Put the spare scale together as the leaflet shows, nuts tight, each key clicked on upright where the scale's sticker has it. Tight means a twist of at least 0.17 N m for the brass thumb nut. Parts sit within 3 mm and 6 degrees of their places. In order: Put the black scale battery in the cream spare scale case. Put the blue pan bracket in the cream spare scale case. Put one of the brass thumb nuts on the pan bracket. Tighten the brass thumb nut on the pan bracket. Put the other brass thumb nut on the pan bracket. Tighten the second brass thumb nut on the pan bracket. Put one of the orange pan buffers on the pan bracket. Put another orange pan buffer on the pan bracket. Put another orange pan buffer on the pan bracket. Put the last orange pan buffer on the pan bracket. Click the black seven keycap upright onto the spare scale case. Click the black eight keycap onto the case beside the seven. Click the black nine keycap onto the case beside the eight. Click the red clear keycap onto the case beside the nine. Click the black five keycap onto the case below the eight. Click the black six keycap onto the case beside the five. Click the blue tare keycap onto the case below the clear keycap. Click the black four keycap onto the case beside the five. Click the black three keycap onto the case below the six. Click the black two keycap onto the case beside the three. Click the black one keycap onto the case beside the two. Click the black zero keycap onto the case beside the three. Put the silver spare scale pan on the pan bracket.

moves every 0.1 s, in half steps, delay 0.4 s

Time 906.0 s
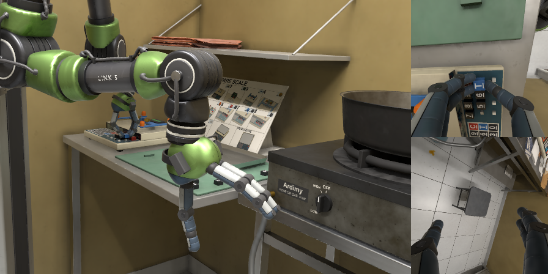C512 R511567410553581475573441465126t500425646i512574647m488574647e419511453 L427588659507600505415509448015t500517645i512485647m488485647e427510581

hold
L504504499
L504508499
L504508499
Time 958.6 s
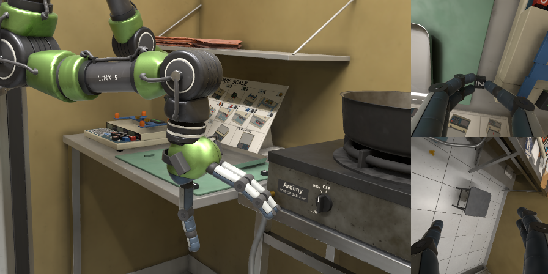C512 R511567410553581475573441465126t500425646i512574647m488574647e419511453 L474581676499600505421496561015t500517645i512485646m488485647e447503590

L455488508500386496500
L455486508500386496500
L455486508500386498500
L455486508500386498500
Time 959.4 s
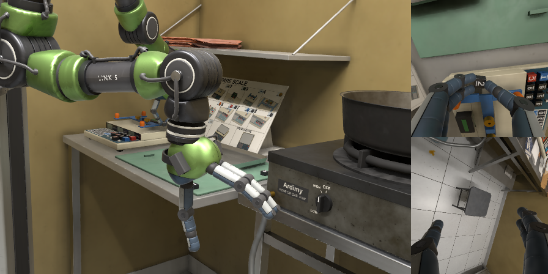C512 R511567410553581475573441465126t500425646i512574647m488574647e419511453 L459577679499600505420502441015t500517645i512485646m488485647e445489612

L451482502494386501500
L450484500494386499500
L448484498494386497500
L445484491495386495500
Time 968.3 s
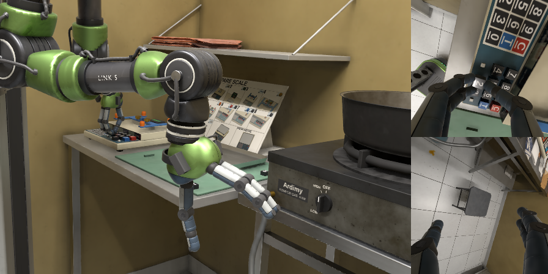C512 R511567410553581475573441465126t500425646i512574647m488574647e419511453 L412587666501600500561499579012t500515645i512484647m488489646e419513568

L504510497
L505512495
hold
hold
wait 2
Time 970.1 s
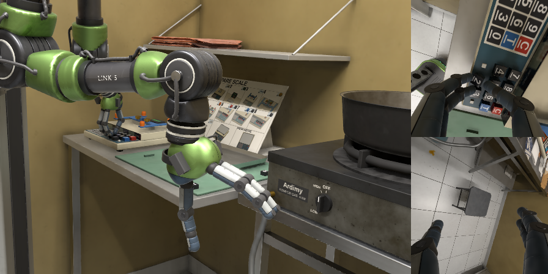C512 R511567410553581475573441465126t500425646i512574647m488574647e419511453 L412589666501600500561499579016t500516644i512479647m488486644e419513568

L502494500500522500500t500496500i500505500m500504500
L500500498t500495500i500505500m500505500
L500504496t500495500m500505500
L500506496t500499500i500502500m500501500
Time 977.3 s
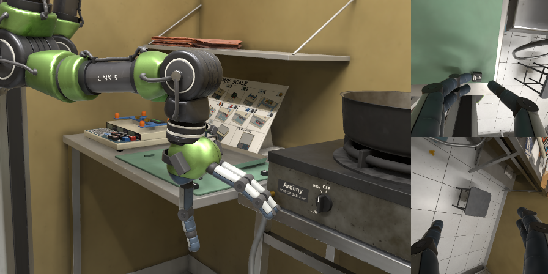C512 R511567410553581475573441465126t500425646i512574647m488574647e419511453 L495591553507599492560489420029t500523645i512478646m488477646e404513545

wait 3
L502518498
L502534500500500502500
L502540500
L502536500
L502526498
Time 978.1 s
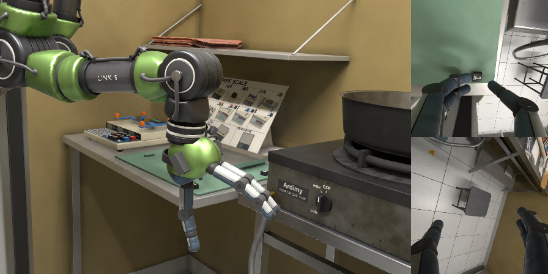C512 R511567410553581475573441465126t500425646i512574647m488574647e419511453 L495591553507599492560489420029t500523645i512478646m488477646e404513545

L504518499
L502512498
L502508498t500496500i500503500m500503500
Lt500495500i500509500m500510500
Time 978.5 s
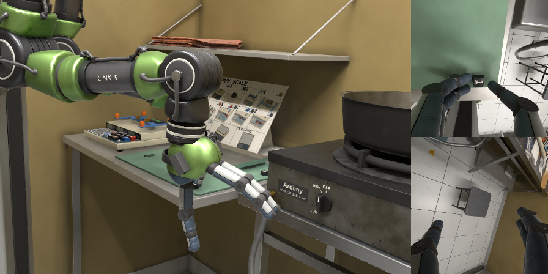C512 R511567410553581475573441465126t500425646i512574647m488574647e419511453 L495596553506599491560490420029t500523645i512478646m488477646e405513546

Lt500495500
Lt500495500i500504500m500504500
Lt500499500i500499500
Lt500496498i500501499m500501499
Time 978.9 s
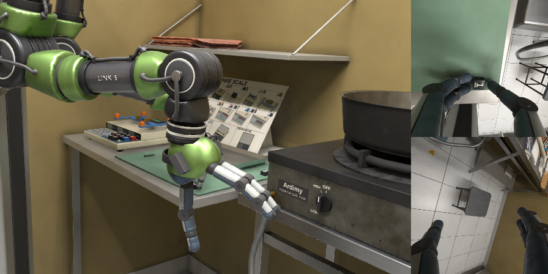C512 R511567410553581475573441465126t500425646i512574647m488574647e419511453 L495598553506599491560490420023t500521645i512480646m488480646e406513546

Lt500493497i500505498m500505498
Lt500492497i500507498m500507498
L502498498
L502478500
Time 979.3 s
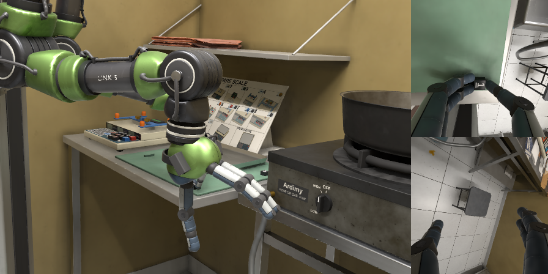C512 R511567410553581475573441465126t500425646i512574647m488574647e419511453 L495598553506599491560490420018t500519646i512483647m488484647e406513546

L497456506500498500500
L482442530500488502500
L464442562500478502500
L437450601498464504500
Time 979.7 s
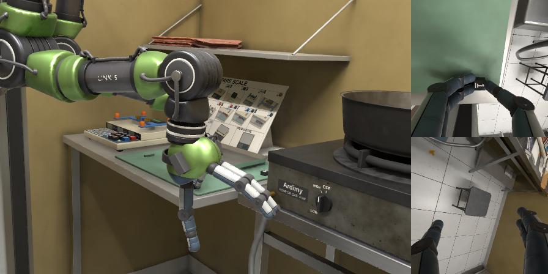C512 R511567410553581475573441465126t500425646i512574647m488574647e419511453 L495598553506599491560490420016t500517645i512484646m488485646e406513546

L417456631498454504500
L403468649498446504500
L396476656500442502500
L392480656502440502500
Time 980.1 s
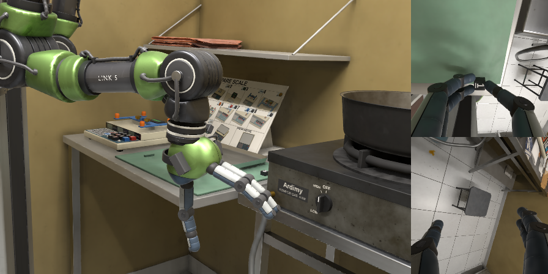C512 R511567410553581475573441465126t500425646i512574647m488574647e419511453 L492589559506599491565489425016t500517645i512484646m488485646e403512543

L390482656504438502500
L386486655504438502500
L382490657504436502500
L379490658504436502500
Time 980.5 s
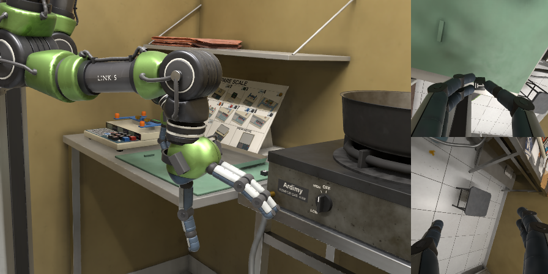C512 R511567410553581475573441465126t500425646i512574647m488574647e419511453 L477584581508599491583488445016t500517645i512484646m488485646e404511532

L377490658502434502500
L377490658502434502500
L377492658502434502500
L380492654503436504500
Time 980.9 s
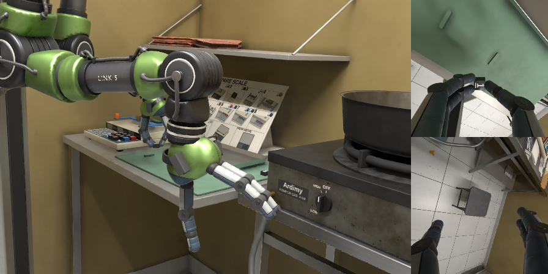C512 R511567410553581475573441465126t500425646i512574647m488574647e419511453 L457581608511599495597488479016t500517645i512484646m488485646e418512530

L380494652503436504500
L382498653503436504500
L382502653502434502500
L387508649502438502500
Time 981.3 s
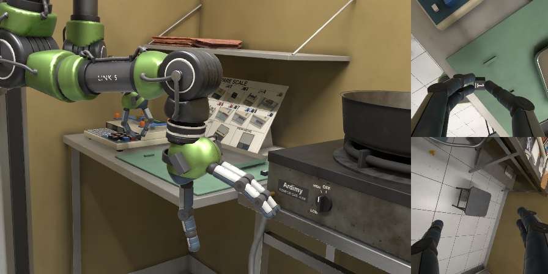C512 R511567410553581475573441465126t500425646i512574647m488574647e419511453 L441580629512599498599488509016t500517645i512484646m488485646e423514540

L396514638502442502500
L417522613502454502500
L441526581502466502500
L464528548502478502500
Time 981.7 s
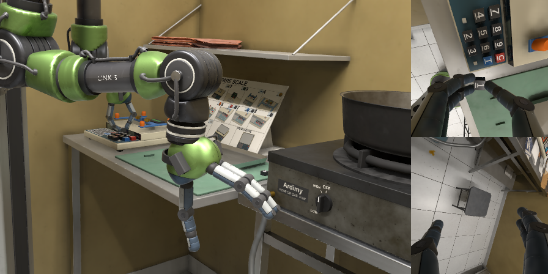C512 R511567410553581475573441465126t500425646i512574647m488574647e419511453 L420580656511599503588489545016t500517645i512484646m488485646e420514561

L481526524
L491520509
L498516502
L500512500
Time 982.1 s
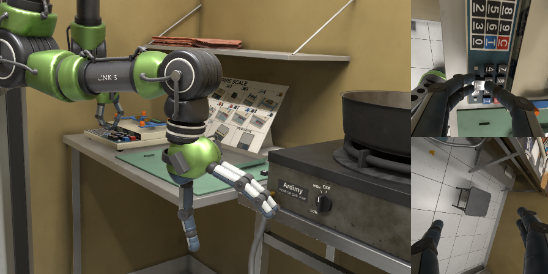C512 R511567410553581475573441465126t500425646i512574647m488574647e419511453 L409584671509599505577490563016t500517645i512484646m488485646e416512574

L502510498
L502506498502500500500
hold
hold
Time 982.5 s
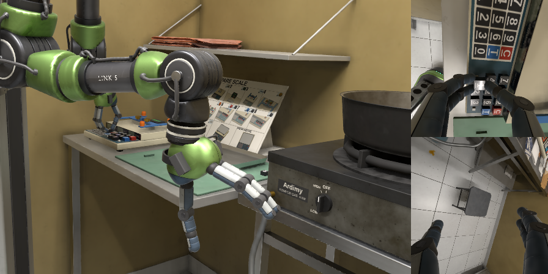C512 R511567410553581475573441465126t500425646i512574647m488574647e419511453 L407587672509599506575490565016t500517645i512484646m488485646e415511575

hold
hold
hold
hold
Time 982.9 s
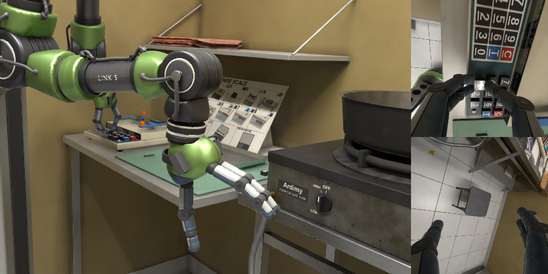C512 R511567410553581475573441465126t500425646i512574647m488574647e419511453 L407588672509599506575489565016t500517645i512484646m488485646e415511576

L502498496
hold
hold
L504498499t500495498i500507497m500507497
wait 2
L502502498
L500506496
L499512496
hold
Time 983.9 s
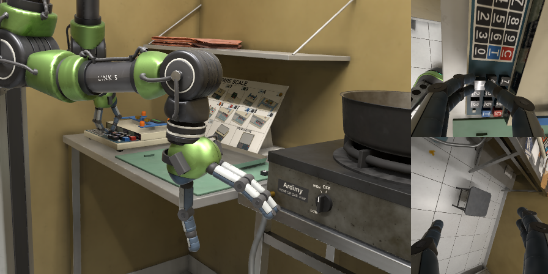C512 R511567410553581475573441465126t500425646i512574647m488574647e419511453 L407587672509599507575489565016t500518645i512485646m488486646e415511575

L500508498
hold
hold
hold
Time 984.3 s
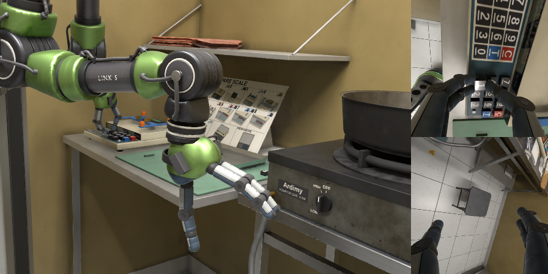C512 R511567410553581475573441465126t500425646i512574647m488574647e419511453 L407588672509599507575489565016t500518645i512485645m488486646e415511576

L500502498
L500502498500502502500
L500502496500506502500
Lt500493499i500505499m500505499
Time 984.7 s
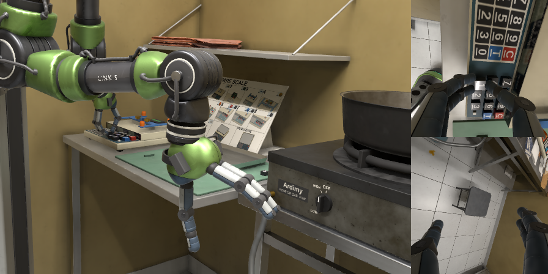C512 R511567410553581475573441465126t500425646i512574647m488574647e419511453 L407589672509599507575489565016t500518644i512485645m488486646e415511576

hold
hold
hold
hold
L500502496
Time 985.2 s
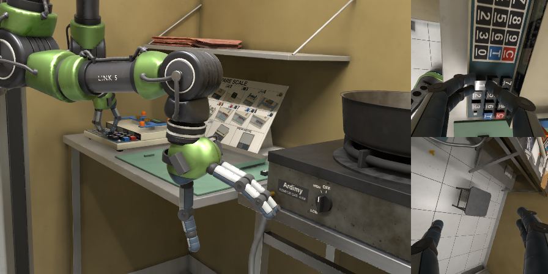C512 R511567410553581475573441465126t500425646i512574647m488574647e419511453 L407589672509599507577489563016t500518645i512485645m488486646e415511576

L500498496
hold
L500498496t500492497i500506498m500506498
hold
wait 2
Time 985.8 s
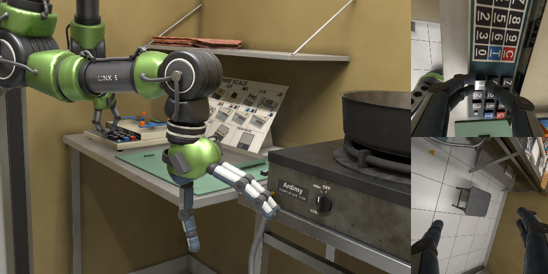C512 R511567410553581475573441465126t500425646i512574647m488574647e419511453 L406588672508599507577489563016t500518645i512485646m488486646e415511576

hold
L504502497
L502502496500502500500
hold
L502502498
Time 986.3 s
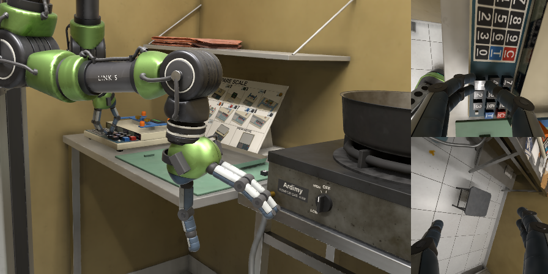C512 R511567410553581475573441465126t500425646i512574647m488574647e419511453 L406588671508599506577490563015t500517645i512485646m488485646e415511576

hold
hold
hold
Lt500495498i500505498m500505498
Lt500498499i500502499m500502499
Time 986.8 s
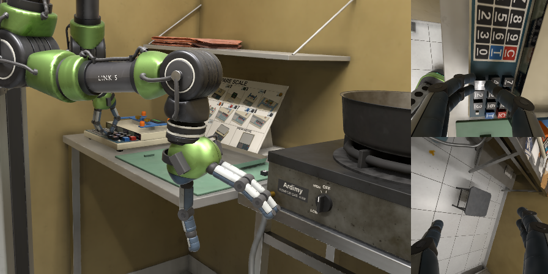C512 R511567410553581475573441465126t500425646i512574647m488574647e419511453 L406589671508599506578490562015t500517645i512485646m488485646e415511576

Lt500501500i500499500m500499500
Lt500502500i500498500m500498500
Lt500503500i500498500m500498500
hold
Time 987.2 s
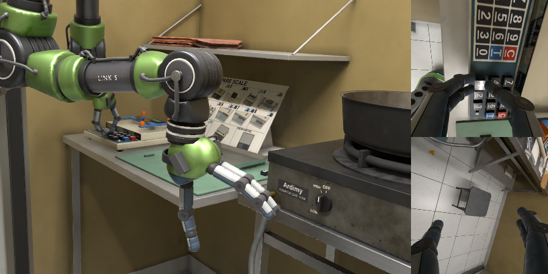C512 R511567410553581475573441465126t500425646i512574647m488574647e419511453 L406589671508599506578490562016t500517645i512485646m488485646e415511576

L504498499t500503501i500499500m500499500
L506494499493496509500t500504501
L506490499488494517500t500499501i500504500m500504500
L506490499488494517500t500496501i500505500m500505500
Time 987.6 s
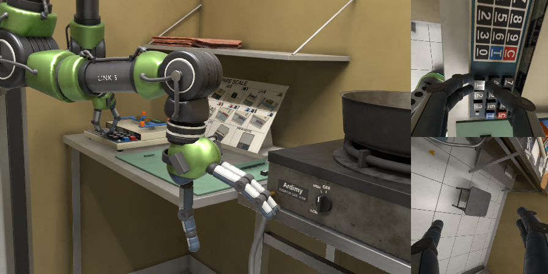C512 R511567410553581475573441465126t500425646i512574647m488574647e419511453 L406589671508599506578490562019t500518644i512482646m488483647e415511576

L504492497m500505500
L502496496495498505500t500495500i500505500m500505500
L502500496t500494500i500504500
L502504496t500496498i500502499m500503499
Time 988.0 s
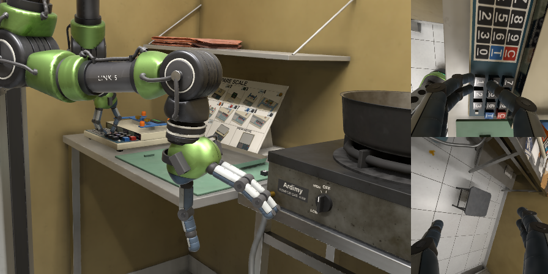C512 R511567410553581475573441465126t500425646i512574647m488574647e419511453 L406588671504600503577495564020t500520645i512483647m488484647e415511576

L504506497t500497500i500502500m500501500
L504506497t500499500
hold
hold
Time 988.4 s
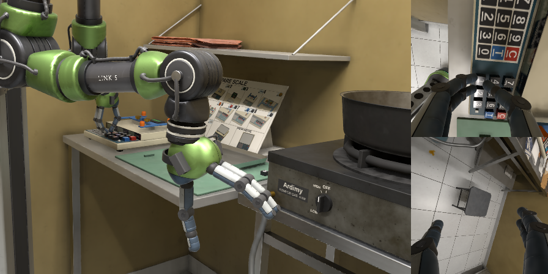C512 R511567410553581475573441465126t500425646i512574647m488574647e419511453 L406588671500600500576500565007t500513645i512489646m488489647e416511577

hold
L502504498
L502504498500498500500
L502502498500492500500
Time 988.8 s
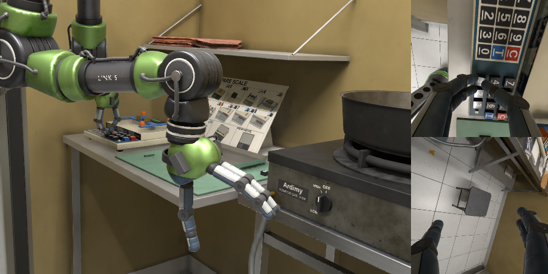C512 R511567410553581475573441465126t500425646i512574647m488574647e419511453 L407588671500600500576500565005t500512645i512489647m488489646e416511577

L502502498500488500500
L502502496500486500500
L502502498500488500500
L502502496500490500500
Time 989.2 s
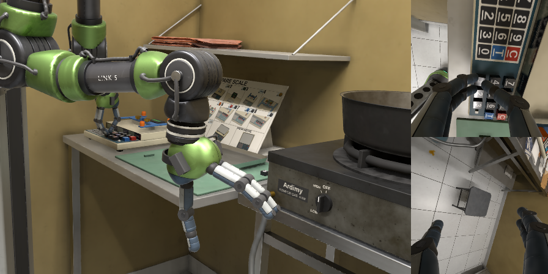C512 R511567410553581475573441465126t500425646i512574647m488574647e419511453 L407588671500600500575500566005t500512645i512489647m488489646e416511577

hold
hold
Lt500500501
hold
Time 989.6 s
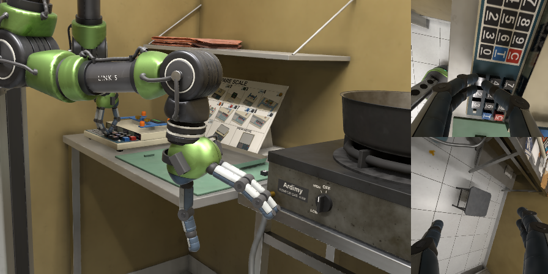C512 R511567410553581475573441465126t500425646i512574647m488574647e419511453 L407588671501600500571500570005t500512645i512490647m488490646e416511576

hold
hold
hold
L502506498
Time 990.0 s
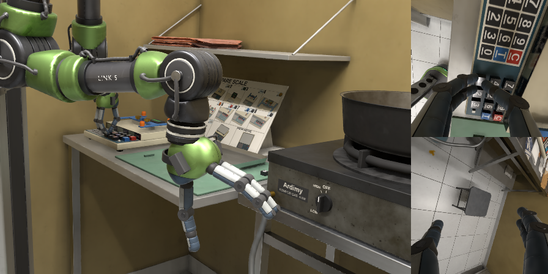C512 R511567410553581475573441465126t500425646i512574647m488574647e419511453 L407588671501600500570500571005t500512646i512490647m488490646e416511576

L502508498t500500499
L502510498m500499501
L502514498
L502516498
L502520500t500499500
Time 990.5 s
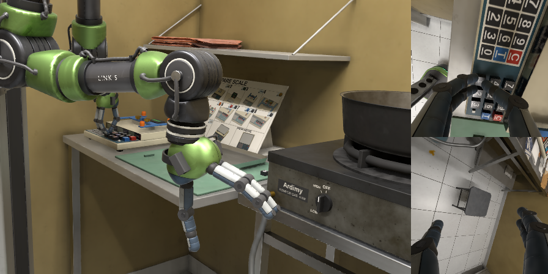C512 R511567410553581475573441465126t500425646i512574647m488574647e419511453 L407588671501600500570500571005t500512646i512490647m488490646e416511576

hold
hold
hold
Lm500498502
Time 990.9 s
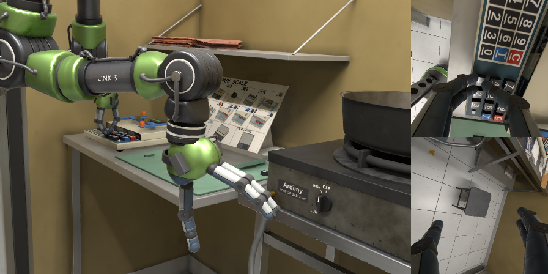C512 R511567409553581475573441465126t500425646i512574647m488574647e419511453 L406588671501600500570500572005t500512645i512490647m488490646e416511577

hold
hold
L502510498t500505500i500495500m500493503
L502502498t500506500i500494500m500492503
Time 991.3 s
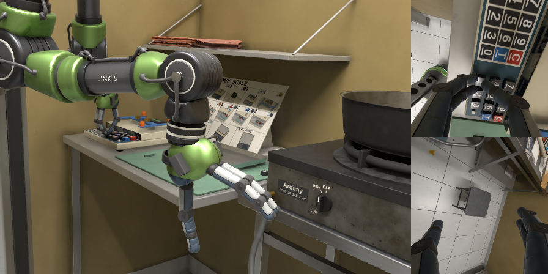C512 R511567409553581475573441465126t500425646i512574647m488574647e419511453 L407588671501600500570500572005t500512645i512489647m488490646e416511577

L506488497502506500500t500515501i500486500m500483503
L513474492502514502500t500511500i500490500m500481502
L531462482500534502500i500494500
L552456472500556504500t500503500m500498499
L573466463497582506500m500504499
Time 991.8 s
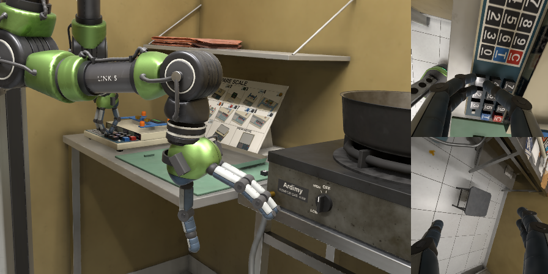C512 R511567410553581475573441465126t500425646i512574647m488574647e419511453 L407588671501600499570500571015t500517645i512483647m488486647e416511577

L586478456497600508500t500499500
L594490455497610508500
L596498456497614508500
L598506454499616508500
